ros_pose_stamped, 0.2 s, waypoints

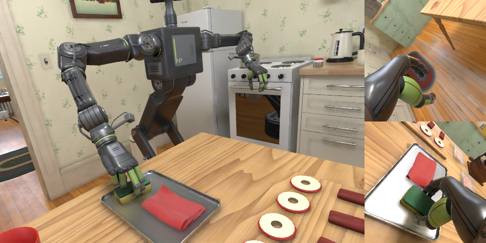R 395 -593 29, 1 1 -100, 100 -3 1, 47, tips 15 16 124, 24 79 125, 6 77 125, -10 42 57, -22 41 51. L 369 220 151, 0 0 -100, -95 30 0, 47, tips 15 -16 124, 24 -78 125, 6 -78 125, -10 -40 66, -21 -39 59. Camera 895 -858 383, -68 67 -31, 72 68 -10
right_pose: {position: {x: 0.3952, y: -0.5933, z: 0.0295}, orientation: {x: 0.718, y: 0.696, z: 0.008, w: 0.000}}
right_gripper: {position: 0.0467}
right_thumb: {thumb_x: 0.0149, thumb_y: 0.0158, thumb_z: 0.1242}
right_index: {index_x: 0.0236, index_y: 0.0786, index_z: 0.1253}
right_middle: {middle_x: 0.0062, middle_y: 0.0765, middle_z: 0.1254}
right_ring: {ring_x: -0.0097, ring_y: 0.0421, ring_z: 0.0568}
right_little: {little_x: -0.0220, little_y: 0.0412, little_z: 0.0515}
left_pose: {position: {x: 0.3690, y: 0.2202, z: 0.1511}, orientation: {x: -0.592, y: 0.806, z: 0.001, w: 0.003}}
left_gripper: {position: 0.0471}
left_thumb: {thumb_x: 0.0151, thumb_y: -0.0158, thumb_z: 0.1243}
left_index: {index_x: 0.0238, index_y: -0.0777, index_z: 0.1254}
left_middle: {middle_x: 0.0061, middle_y: -0.0779, middle_z: 0.1252}
left_ring: {ring_x: -0.0099, ring_y: -0.0398, ring_z: 0.0655}
left_little: {little_x: -0.0215, little_y: -0.0392, little_z: 0.0592}

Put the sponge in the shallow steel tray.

right_pose: {position: {x: 0.3950, y: -0.5928, z: 0.0294}, orientation: {x: 0.718, y: 0.696, z: 0.008, w: 0.000}}
right_gripper: {position: 0.0681}
right_thumb: {thumb_x: 0.0149, thumb_y: 0.0019, thumb_z: 0.1242}
right_index: {index_x: 0.0236, index_y: 0.0916, index_z: 0.1253}
right_middle: {middle_x: 0.0062, middle_y: 0.0915, middle_z: 0.1254}
right_ring: {ring_x: -0.0097, ring_y: 0.0401, ring_z: 0.0598}
right_little: {little_x: -0.0210, little_y: 0.0392, little_z: 0.0535}
left_pose: {position: {x: 0.3691, y: 0.2200, z: 0.1512}, orientation: {x: -0.592, y: 0.806, z: 0.000, w: 0.003}}
left_gripper: {position: 0.0475}
left_thumb: {thumb_x: 0.0153, thumb_y: -0.0150, thumb_z: 0.1237}
left_index: {index_x: 0.0237, index_y: -0.0776, index_z: 0.1255}
left_middle: {middle_x: 0.0059, middle_y: -0.0782, middle_z: 0.1251}
left_ring: {ring_x: -0.0099, ring_y: -0.0398, ring_z: 0.0652}
left_little: {little_x: -0.0209, little_y: -0.0395, little_z: 0.0584}
